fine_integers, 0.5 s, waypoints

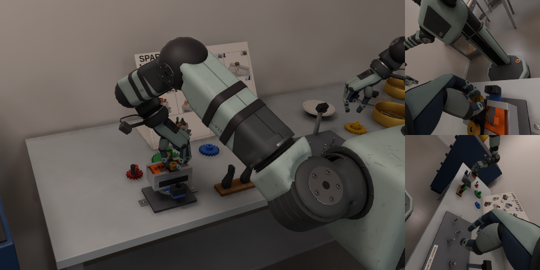R 431 -281 1018, 0 -1 -100, 42 91 -1, 10, tips 12 23 104, 12 56 105, 5 37 62, -8 34 55. L 471 260 940, 1 -1 -100, 68 74 0, 13, tips 15 -24 104, 20 -50 106, 5 -49 105, -9 -37 47. Base. Camera -292 611 1520, 75 -42 -51, -45 -89 6
43055,-28133,101797,-6826,-30649,111,1017,1239,2330,10423,1244,5555,10522,508,3658,6183,-847,3356,5547,47125,25991,94024,11390,29168,-98,1293,1512,-2353,10420,2014,-4959,10590,509,-4855,10452,-878,-3660,4651,0,0,0

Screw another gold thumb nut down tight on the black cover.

43040,-28113,101813,-6826,-30647,103,1020,1245,2313,10425,1217,5527,10515,498,3671,6208,-846,3355,5557,47136,26023,94073,9218,29937,-96,1595,1515,-2195,10441,2000,-5178,10614,513,-4964,10459,-873,-3580,4704,-5,4,5
